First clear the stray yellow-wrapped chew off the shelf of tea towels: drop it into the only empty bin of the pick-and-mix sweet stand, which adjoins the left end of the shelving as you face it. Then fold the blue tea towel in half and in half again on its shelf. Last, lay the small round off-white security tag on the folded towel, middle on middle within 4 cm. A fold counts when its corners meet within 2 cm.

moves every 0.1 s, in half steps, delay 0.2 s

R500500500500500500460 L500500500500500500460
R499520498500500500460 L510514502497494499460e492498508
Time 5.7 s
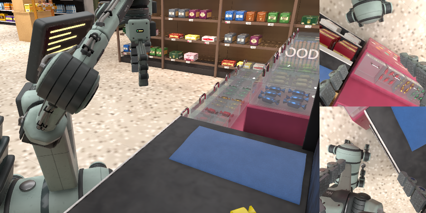C524 R486559427500600500525500403116e463537355 L486549480500600500475500597116e445527544

R497552497500498500460 L524536505494484496460e480492519
R499578492501496497500 L538554508491476493500e474492526
R504592483501496497500 L545564509490470491500e483504533
R517582463502496499460 L548568510487468490460e496518536
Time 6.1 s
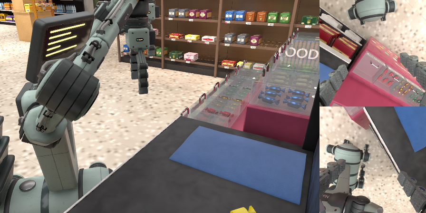C524 R486572426501600500527500404109e463542351 L492558482504600495462506592106e442526548

R535554438502496499460 L550570511487468490460e502524536
R547528420501494497462 L550570511487468490460e508530536
R552512413 L548570510487468490460e512534534
R556504411499496498500 L548570512487468490500
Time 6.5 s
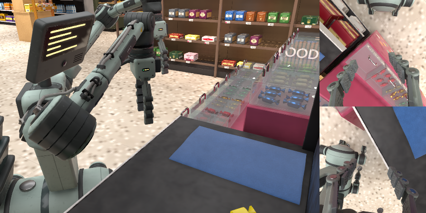C524 R492582414502600501530501405061e461555341 L501572484512599489444516581076e443531555

R555502410499496498500e476532473 L548570512487468490500
R555500410498496496500e467514477 L548570512490468491500
R553498410498496496500e469506483 L548570510490468491500
R555498410e475504487 L543562510490472491500
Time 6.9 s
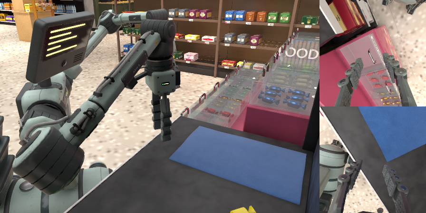C524 R506583392503600502533501406052e455563335 L513590487523596484426527561036e445537561

R555498410498498496500e482500493 L534548509491478493500
R555498410498496496500e487500495 L519528505494486496500
R555496410e497498499 L509510501
R555494410498498496500e503494503
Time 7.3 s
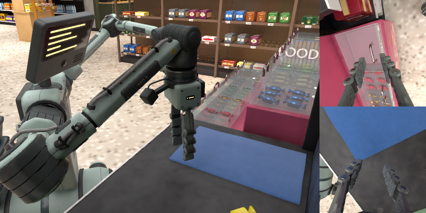C524 R517583375504600503535501406052e451564333 L520598488529594482419534548036e446541563

R555496410e509496505
R555496410497498497500e519498509
R555494410497498497500e525496513
R548496419498498496500e528492514
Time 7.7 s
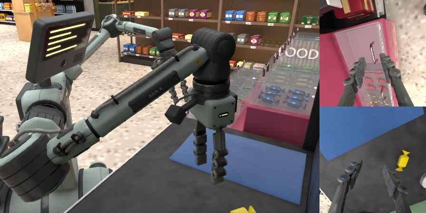C524 R530583353505600503537501407052e454563334 L520598488529594482419534548036e446541563

R540496435
R527496461
R511496485
hold
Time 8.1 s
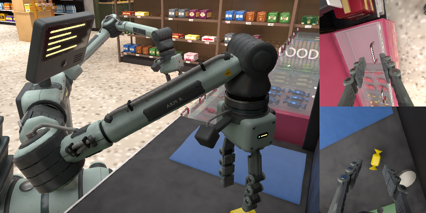C524 R537583341506600503538501407052e458562337 L520598488529594483419534548036e446541563

R500496500
hold
R503508501 L504510498
R503524501 L507526495
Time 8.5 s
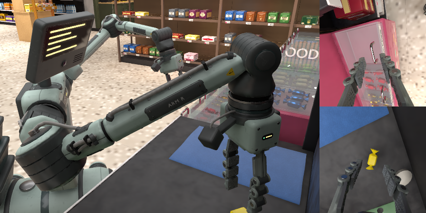C524 R537582341506600503537500407052e458561337 L520598488529594483419534548036e446541563

R504536500 L510536494
R505538502 L511536491
R503538503 L511536491
R503536503 L512534493
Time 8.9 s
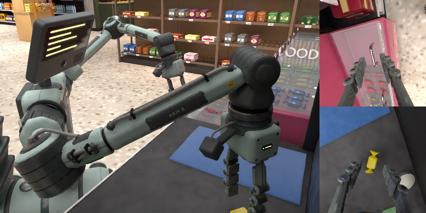C524 R538590341507600502537500407052e458565336 L522606486529594483419534548036e449543562

R503524501 L507524497
R500510500 L504512498
hold
hold
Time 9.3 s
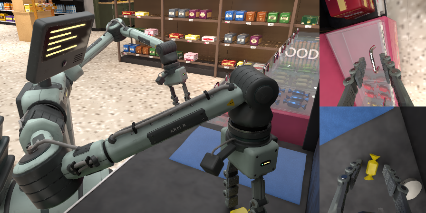C524 R539594341507600502537500407052e457568334 L524610486529594483419534548036e451545561

R501500502500498500460 L500498500499500498464
R501500502500498500460
R500500500500500500460
hold
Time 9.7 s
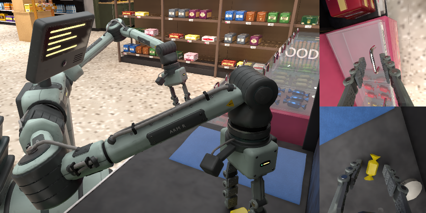C524 R539594341507600503538500407052e457568334 L524610485530594482419535548036e451545561

hold
hold
hold
hold
R500500500500500500465
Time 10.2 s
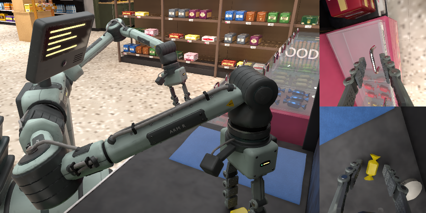C524 R539594341507600503538500407039e457568334 L524610485530594482419535548021e451545561

hold
hold
hold
L502500499500498500500
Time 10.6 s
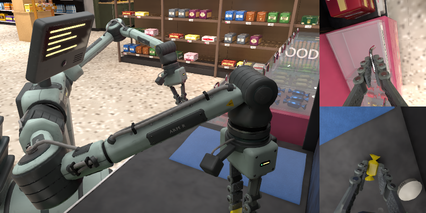C524 R539594341507600503538500407023e457568334 L524610486529594482419534548007e451545561

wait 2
R499470507
R494440518e504466514
R484438544500504494500e491476504
R476458567502508488500 L502496499
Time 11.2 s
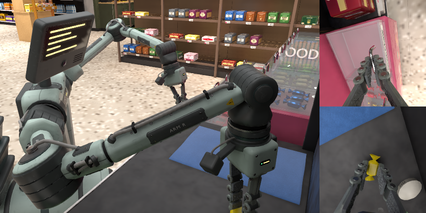C524 R538588343507600503538500407023e458564336 L524610486529594482419534548006e451545561

R471480586504512483500 L507478495
R467492596505514481500 L512456493
R466498599505514481500 L517446489
R466500599506512482500 L522448486e501480478
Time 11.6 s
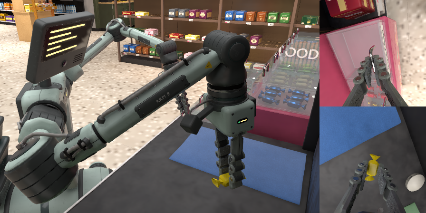C524 R533582358518598502531496405023e453568333 L524607485528594483419533548007e452544560

R466500601505512481500 L526450485e504480472
R466500601507514480500 L529450481e508484468
R466502601507514480500 L533454480
R466504601505512481500 L535458479501498497500
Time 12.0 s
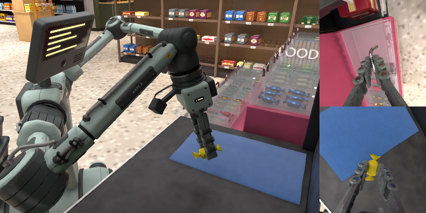C524 R525582380533594501520494402023e451569331 L528596483528594483419533549007e453541554

R469506602505512481500 L536464478503496503500
R472508603506512482500 L533470482504496505500
R472508603506512482500 L521482487
R472510603506510482500e523434540
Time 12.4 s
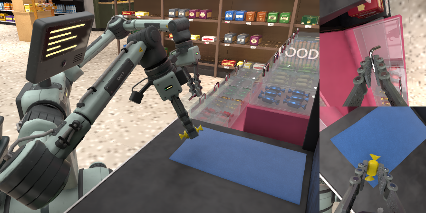C524 R517583405549587499508495400023e454563335 L536587478525596485418529550007e458540544

R472512605504510483500e526422552 L502498499499496498500
R473514602504510483500e532420567 L502500499
R474516604505510481500e535416583
R476516603505510481500e535416598
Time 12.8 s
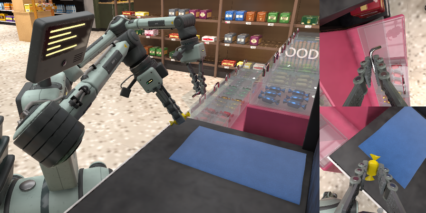C524 R512584425559581496500496400023e461546347 L537586478525596485418529550007e459540542

R482522603505510485500e536422613
R492530599504508488500e537438619
R507538588502506490500e538460612
R519546577504502494500e540482596
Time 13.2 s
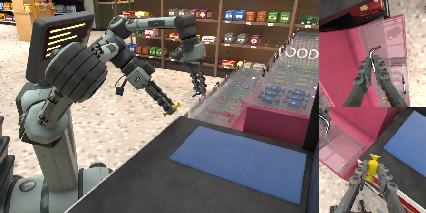C524 R507589449570571492490498401023e468529371 L537586477525596485418529550007e459540542

R530552567e543498582
R536556561e542510574
R541554550
R541548541
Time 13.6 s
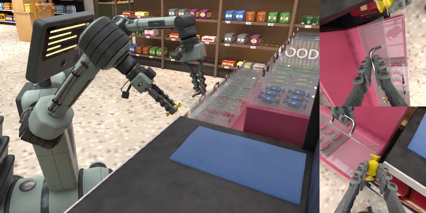C524 R513600464571569491488500401023e477527391 L537586477525596485418529550007e459540542

R542542532
R543538525
R541532520
R537528515
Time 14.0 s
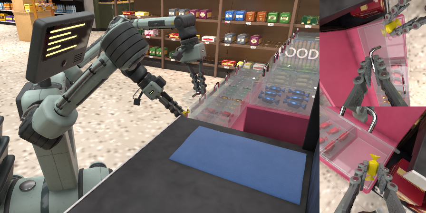C524 R522610472571570492488500401023e484532399 L537586477525596485418529550007e459540542

R523518508e507508512
R508506503
hold
hold
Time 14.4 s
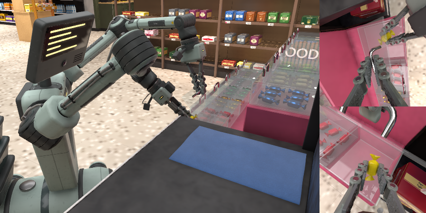C524 R527614474571570492489500401023e486534402 L537586477525596485418529550007e459540542

R500502500500500500521
hold
hold
hold
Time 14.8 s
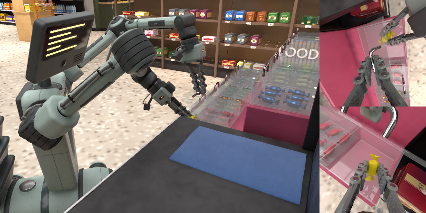C524 R527614474571569492489500401028e486534402 L537586477525596485418529550007e459540542

hold
hold
hold
hold
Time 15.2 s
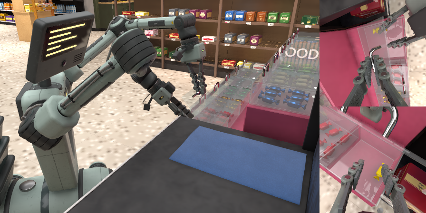C524 R527614474571569492489500401044e486534402 L537586477525596485418529550007e459540542

R477476497500500500540
R451452492500500500540
R435436484500502500540
R432434472499504503540e456462468
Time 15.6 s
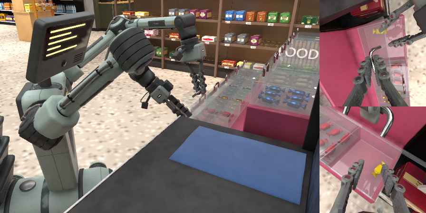C524 R522608473572569493489501401044e484532400 L537586477525596485418529550007e459540542

R439434452500508506540e453468446
R450438432501512508538
R462442419502514510500
R472450412502516510500 L498502501
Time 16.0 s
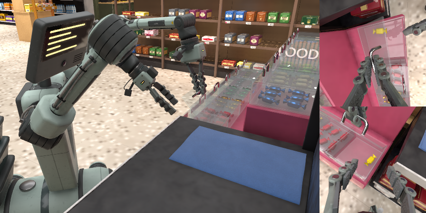C524 R508594463569572490484501401084e474525388 L537586477525596485418529550007e459540542

R492462404502518510500 L484516509498498494500
R515476401503518512500e473534409 L471530519494498492500
R536492400503520512500e480544417 L464542522496498495500
R551504405503520512500e490550428 L465548521
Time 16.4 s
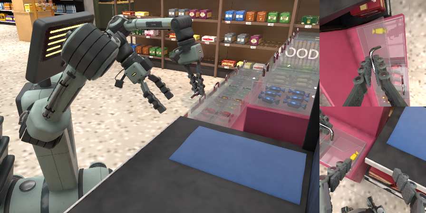C524 R506585443562577484473502404096e467530368 L534589479530594483420535549007e455540549

R558510406503518512500e493552438 L469550519
R558510406503518512500e492550445 L474552515
R556510407502520510500e491548454 L479548513
R555512410502518510500e493544462 L484544509
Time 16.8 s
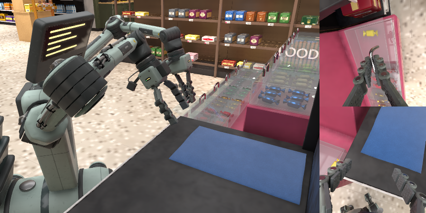C524 R519587420550584478458502409096e465542353 L526601484531594483420535548007e452542558

R548510423501514508500e495534472 L488534507
R536506441500512506500e497524482 L492526506
R521504467e499512492 L493526505
L495524504
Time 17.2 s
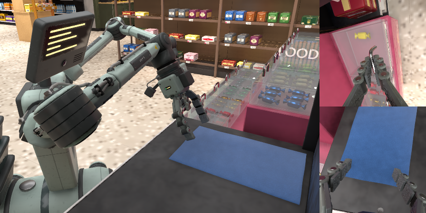C524 R528589405543587475450500414096e463550346 L524608485530594483420535548007e451544561

L496514502
L498506501
L498500501
hold
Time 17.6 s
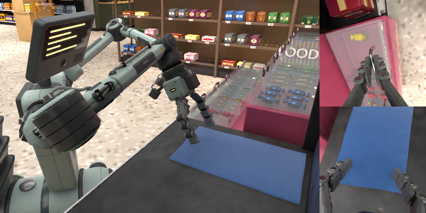C524 R529589405543587475449500414096e463550346 L524611485530594483420535548006e451545561

R499502498 L498500501499498503527
R502518495
R503532492
R503532492
R500524496 L496496502
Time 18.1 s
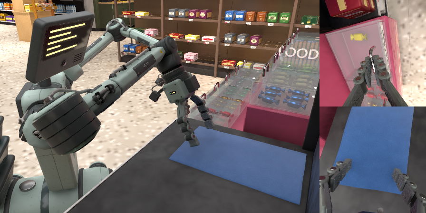C524 R529592404543587475449500414096e464552345 L524611485530594483419535548006e451545561

R499518498 L493474505
R500516500 L486450508500500500500
R500510500 L483444511e474478506
L486454508e478480505
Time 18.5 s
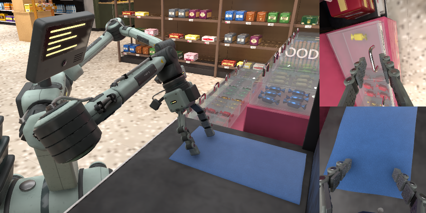C524 R529596403543586475449500414096e464554344 L522606487530594483419534548034e449544562

L495474504
L498492501
hold
hold
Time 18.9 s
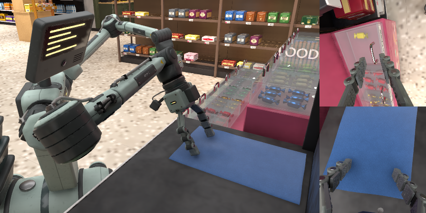C524 R529596403544586474449500414096e464554344 L520599488529594483419534548034e446541563

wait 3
L504502498
hold
hold
L500500500
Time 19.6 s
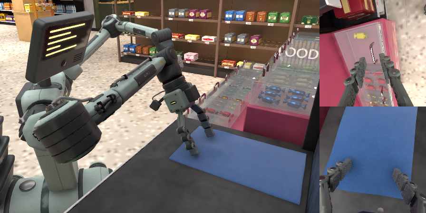C524 R529596403544586474449500414096e464554344 L520599488529594483419534548034e447541563

hold
R493506509 L498498501497496503532
R482506525 L496494500493488509500
R473506539e508478518 L493492499489482515500
R471506545e507472523 L490490496489478520500
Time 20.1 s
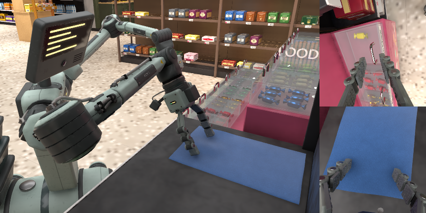C524 R528596405544586474449500414096e465553345 L520599488528594482417533545034e447541563

R469506545 L488488496487476521500
R469506545 L488486496485476521500
R469506545501498502500 L490488498485476521500
R469506545 L490488498488474522500
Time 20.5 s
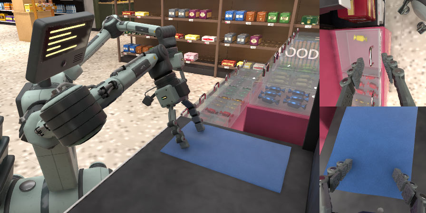C524 R522596414544586474449500414096e467547351 L517596487518596477407524527057e447542563

R470506543 L490488496488474522500
R471506545e511474530 L490488496485476521500
R471506545e507472532 L488488498485476521500
R472506542503498501500e508476529 L488488498487476521500e495500504
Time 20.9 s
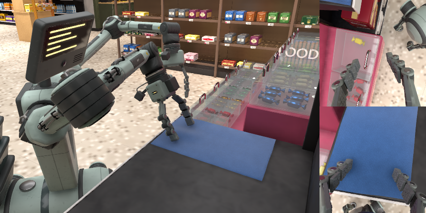C524 R515597425544586474450500413096e469541357 L514593486506594468400507504066e448543563

R476506532 L490488498488478518500e497498503
R485506515 L492490497489482515500
L495496498492488512500
hold
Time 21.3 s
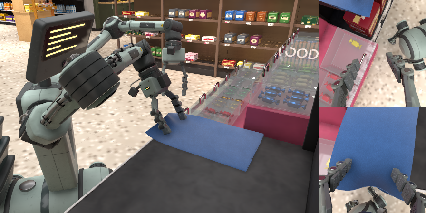C524 R511596431544586475450501413096e470538362 L512591486499592460401494489066e447543564

hold
hold
hold
hold
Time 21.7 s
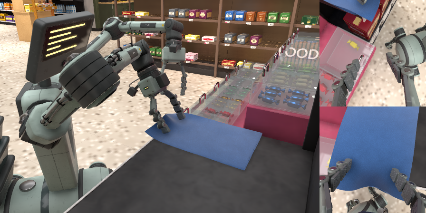C524 R511597431544586476450501413096e470538362 L512591485497591458401490486066e448544564

hold
R496486502 L499498498496492506500
R494468502 L498498496492486512500
R495460504 L497498497489482515500
R499464503 L496498495488478518500
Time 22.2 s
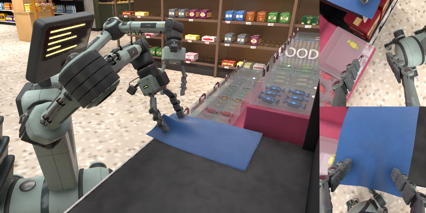C524 R510593431544587476450501413096e469537362 L512590485496589455403486481066e448544565

R498480501 L496498495489476520500
L498498494489478520500
R500500500 L498498494489482515500
L498498496491488510500
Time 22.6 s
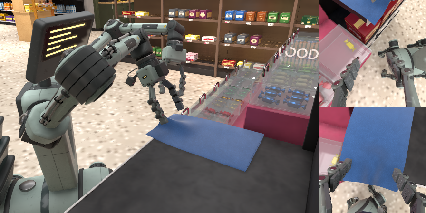C524 R510588431544587476451501413096e468536362 L511590484491584446411470467066e448547567

L497498499496494506500
hold
hold
hold
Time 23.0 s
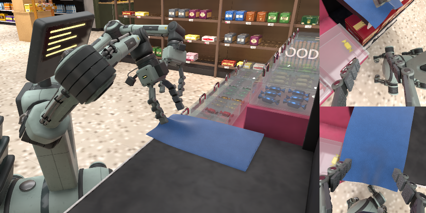C524 R510588431544587476451500413096e468536362 L511589484490581443414464463066e447548568

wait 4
R492496501491494504466 L497502497496492506500
R482492503482488508500 L492502492491482515500
R477488507476484510500 L491504493486478519500e490504513
R474486506474482511500 L490502491485476521500e487506516
R472486505472482512500 L491502489486474523500
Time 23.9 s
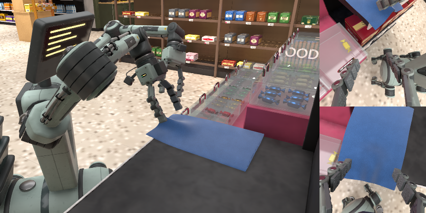C524 R507587432542586470456491411096e469533367 L509590482490578438421456458066e446548570

R472486505472482510500 L491504489486474523500
R473486507472482510500e495470541 L492502490485474521500
R473486507472482512500e484464544 L490502491485474521500
R472486505472482512500e477462542 L489502489485474521500
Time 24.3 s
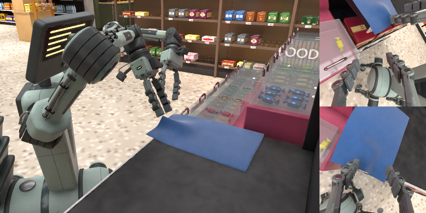C524 R500584433541581457473466410062e469527375 L507590480491568427441437449066e443551574

R474488505472482512500e482470540 L491504489485474521500
R477492503472482512500e492480538 L492502490486474523500
R481498501474484511500e489480535 L492504490486474523500
R483506501476484510500e480476535 L491504484485476521500
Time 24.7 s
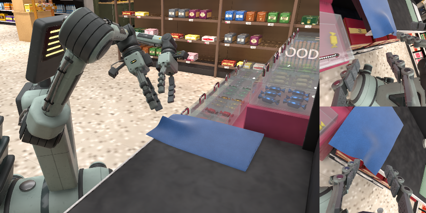C524 R495581434541574446489445417062e465520384 L505591478496558419464423447066e440553578

R484510498478484509500e487482531 L491506480485474521500
R488512496478484509500 L493510477485474521500
R490514496478486509500 L493512473485474521500
R488514498477486507500 L493514473486474523500
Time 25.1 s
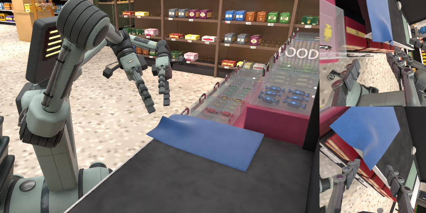C524 R491583434543566438503431428062e463517391 L503592473504548412488413452066e436555582

R488514496475484508500e492488534 L492514471486476523500
R488514496476484510500e478482535 L492514471485476521500
R488514496478486509500e486486534 L492514471487474521500
R488514496478486509500e500496530 L493514473487474521500
